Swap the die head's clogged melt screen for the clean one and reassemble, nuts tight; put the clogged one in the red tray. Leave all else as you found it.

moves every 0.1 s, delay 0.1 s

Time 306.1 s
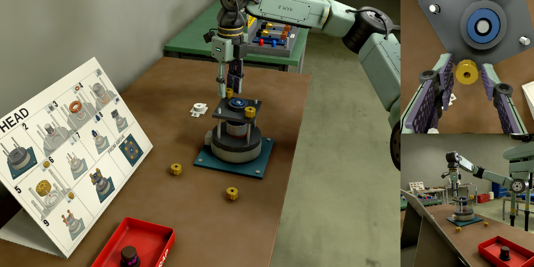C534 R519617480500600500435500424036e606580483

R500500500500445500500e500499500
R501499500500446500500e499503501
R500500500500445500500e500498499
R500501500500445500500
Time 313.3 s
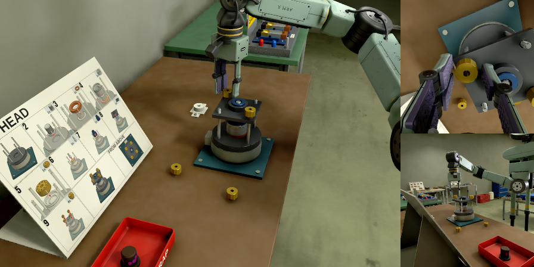C534 R519617480500600500587500450036e606580483

R500500500500446500500e501498499
R500500500500445500500
R501500500500445500500e500502501
R500501500500444500500e501497499
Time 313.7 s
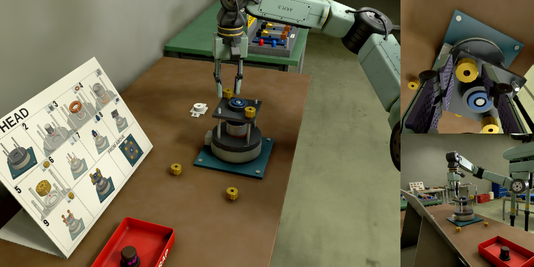C534 R519617480500600500598500519036e606580483

R500500500500445500500
R500499500500445500500e498504501
R500500500500445500500e500498500
R500500500500450500482
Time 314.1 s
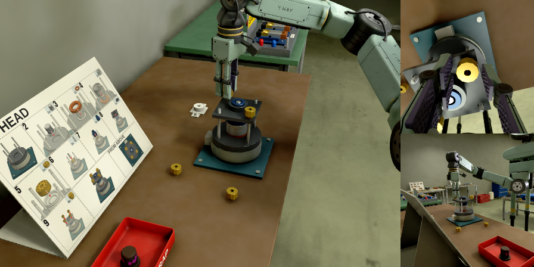C534 R519617480500600500552500585036e606581483

R500500500500469500500
R499501500500495500500
R500500500500523500500e503491497
R500500499500544500500
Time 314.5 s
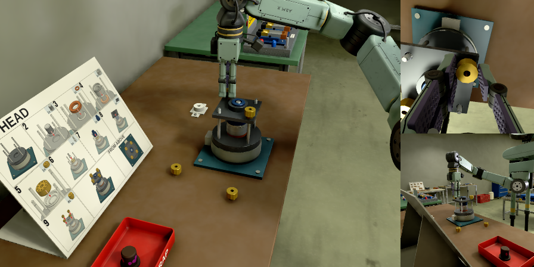C534 R519617480500600500524500597027e605582484

R500500499500553500500
R500500499500555500500
R500500499500554500500
R500500500500555500500
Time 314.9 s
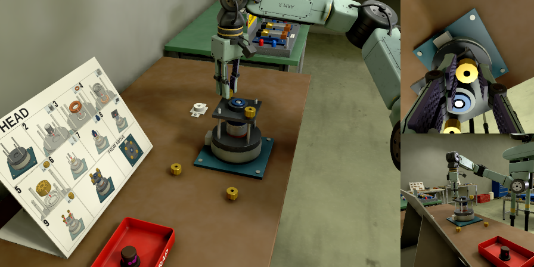C534 R519617480500600500590500543026e607574481

R500500500500554500500e502488495
R500500500500554500490e501495498
R500500499500554500500e500500500
R500499499500554500500e500501500
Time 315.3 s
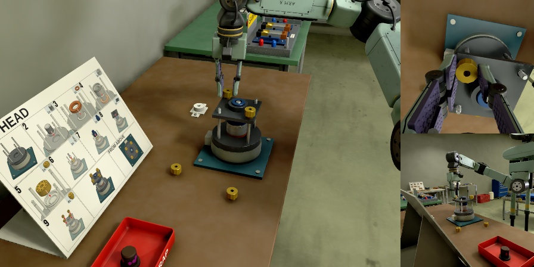C534 R519617480500600500596500473026e608571479

R500499500500554500500e500498499
R500499500500555500500e500500500
R501499500500555500500e500500500
R501499500500555500500e500503501
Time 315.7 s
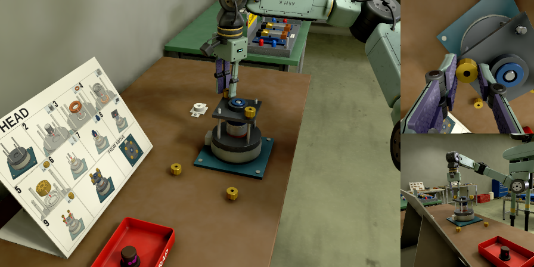C534 R519617480500600500546500411026e608571479

R501499500500554500500
R501499500500555500500e500500500
R501499500500554500500e500499500
R501499499500555500500e500503502
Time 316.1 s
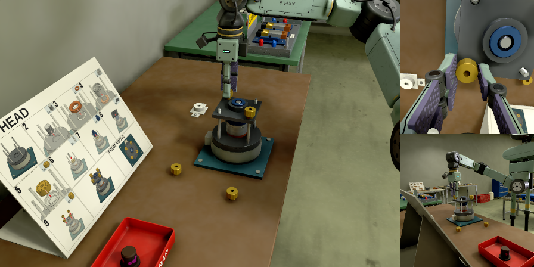C534 R519617480500600500467500406026e608571479

R501499499500556500500
R501499499499555500500e500500500
R501499499499554500500e500503501
R501499499499554500500e500503501
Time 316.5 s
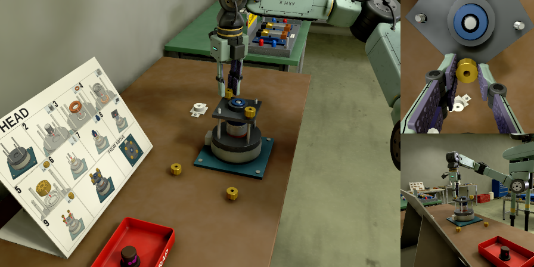C534 R519617480500600500408500461026e608571479

R501499499499555500500e500500500
R501499499499555500500e501497499
R501499499500555500500e501502501
R501499499500555500500
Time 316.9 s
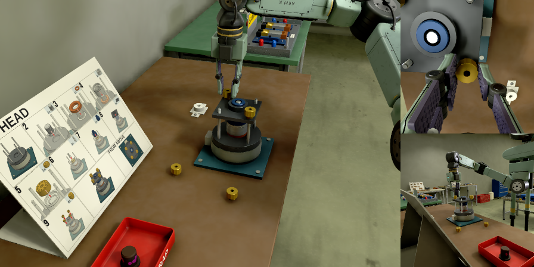C534 R519617480500600500409500541026e608571479

R501499499500554500500
R501499499500551500500e501496498
R501499499500531500500
R501499499500512500500e500504502
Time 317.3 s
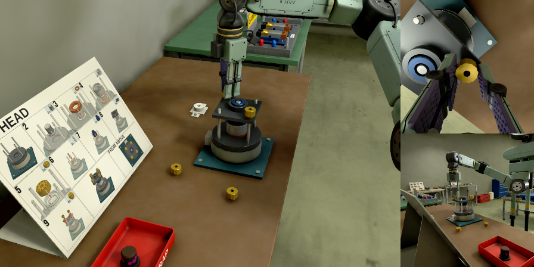C534 R519617480500600500461500592026e608569478

hold
hold
R500499499500501500515
R500498499500498500510
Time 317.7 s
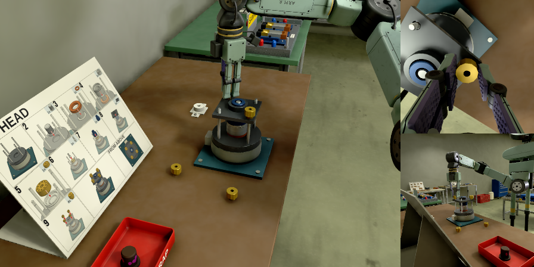C534 R519617480500600500466500594026e608570479

R500499499500478500500
R500500500500457500500
R500501500500447500500
R500500500500445500500
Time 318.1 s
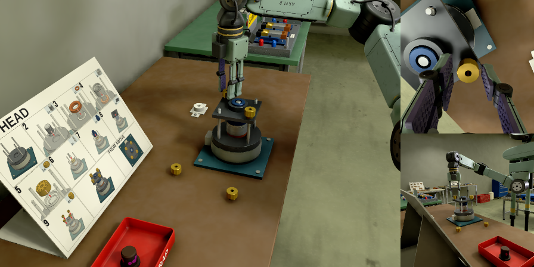C534 R519617480500600500423500564036e607574481

R500500500500445500500
R500500500500445500500e495518506
R500501500500445500500e498509503
R500501500500445500500e500502501
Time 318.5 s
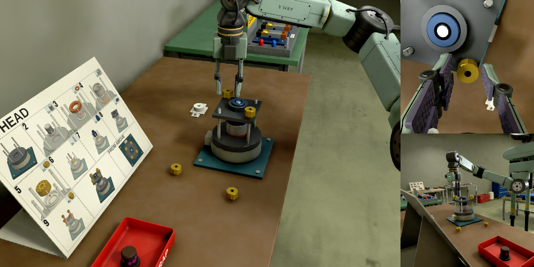C534 R519617480500600500401500486036e606580483

R500499500500446500500
R500500500500446500500e500498499
R500500500500446500500
R501499500500446500500e499502501
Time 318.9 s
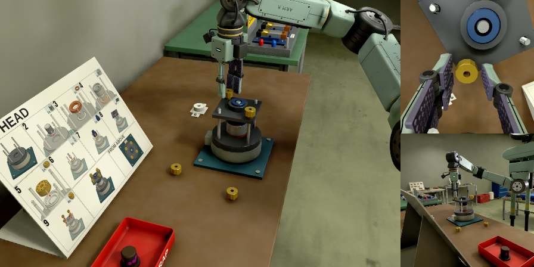C534 R519617480500600500434500425036e606580483

R500500500500444500500e501496499
R500501500500444500500
R500500500500445500500e500501500
R500500501500444500500e501499500
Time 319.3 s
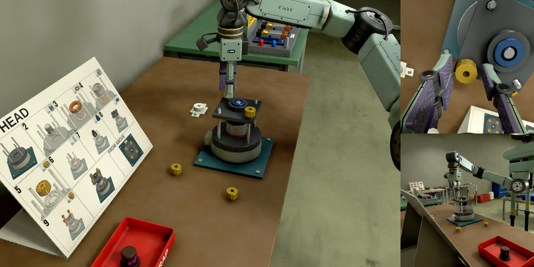C534 R519617480500600500512500401036e606580483

R500499500500446500500
R500500500500446500500e501500500
R499501500500445500500e501498499
R500500500500445500500e500501500
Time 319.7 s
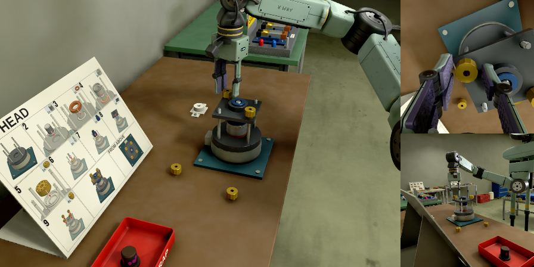C534 R519617480500600500581500441036e606580483

R500499500500445500500e501498499
R500500500500446500500
R500500500500446500500e501497499
R500500500500445500500e501496499
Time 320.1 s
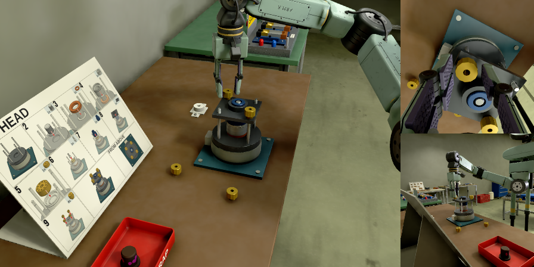C534 R519617480500600500598500520036e606581483

R500499500500446500500e500502501
R500501500500445500500e500500500
R500501500500446500500
R500500500500448500482
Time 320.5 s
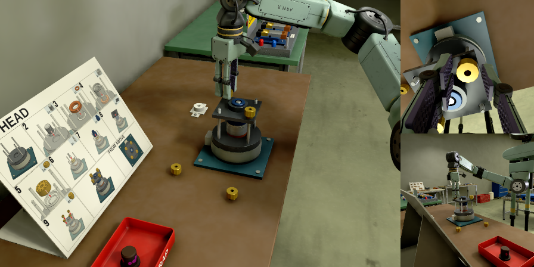C534 R519617480500600500553500585036e606580483

R500500500500468500500
R500500500500494500500
R500500500500523500500e503490497
R500499499500544500500
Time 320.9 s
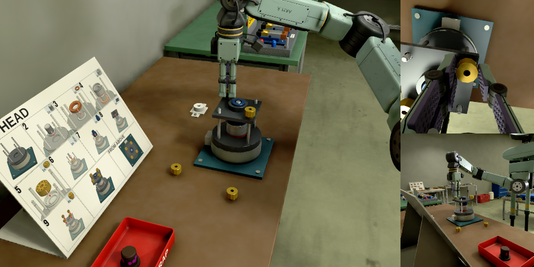C534 R519617480500600500524500597027e605583484

R500499499500553500500
R500499499500555500500
R500499500500554500500
R500499500500554500500
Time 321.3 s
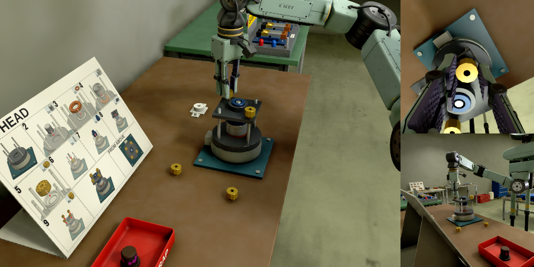C534 R519617480500600500590500543026e607575481

R500499500500555500500
R500499500500555500500e501492497
R500499500500555500500e501497499
R500499500500555500500e500502501
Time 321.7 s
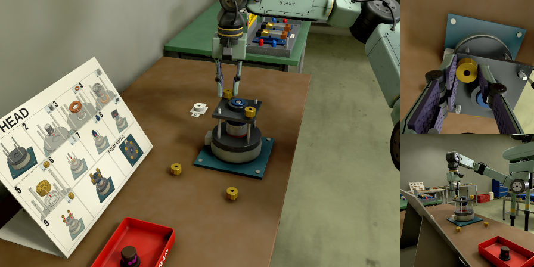C534 R519617480500600500596500472026e608571480

R500499500500554500500
R501499500500554500500e500500500
R501499500500555500500e500502501
R501499500500555500500e500502501
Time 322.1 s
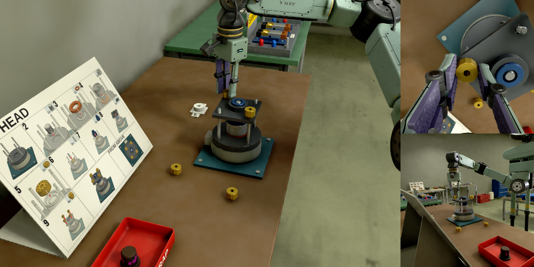C534 R519617480500600500546500411026e608571479

R501499500500554500500e500499500
R501499500500554500500e500496498
R501499500500555500500e499500500
R501499500500555500500e499500500
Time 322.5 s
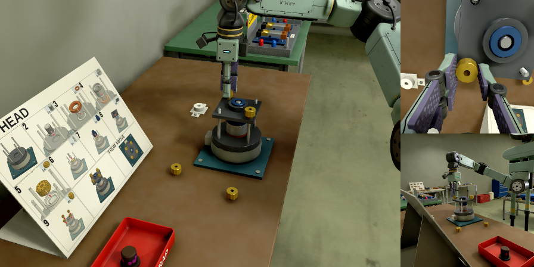C534 R519617480499600500466500406026e608571479

R501499499499554500500e499502501
R501499499499554500500e499500500
R501499499499555500500e499503501
R501498499499554500500
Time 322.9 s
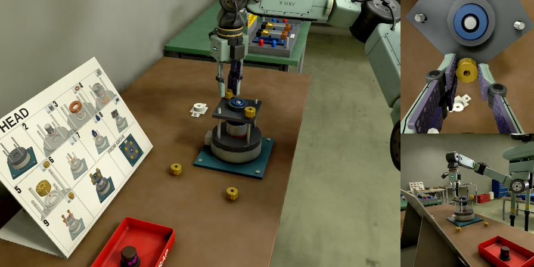C534 R519617480500600500408500461026e608571480

R501499499499554500500e500501501
R501499499500555500500e500501501
R501499499500554500500e500500500
R501499499499555500500e501499499
